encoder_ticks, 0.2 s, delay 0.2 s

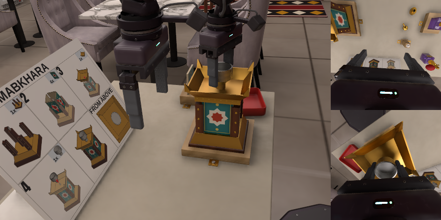R joints 137 -3 -117 95 -55 44 -148, 420 76 953, 0 1 -100, 36 93 0, 53. L joints -28 143 31 92 -78 44 124, 495 332 1021, 0 0 -100, 0 100 0, 110. Torso joints 605. Camera 296 763 1296, 31 -79 -53, -94 -32 -8
3605,2013,718,3124,1418,2549,360,53,1732,3670,2403,3097,1160,2550,3464,110,605

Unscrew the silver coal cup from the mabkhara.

3638,2000,683,3133,1480,2572,156,47,1731,3670,2403,3096,1160,2551,3463,110,605
